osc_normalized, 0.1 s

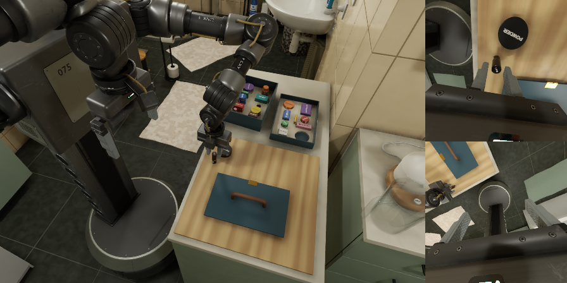R 371 -109 460, 0 0 -100, 0 -100 0, 110. L 389 188 68, 0 1 -100, 99 12 0, 31. Camera 692 -347 868, -32 56 -77, 86 51 0

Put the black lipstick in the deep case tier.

[0.000, 0.000, 0.000, 0.000, 0.000, 0.000, -1.00, 0.000, -0.001, -0.030, 0.000, 0.000, 0.000, 0.44]
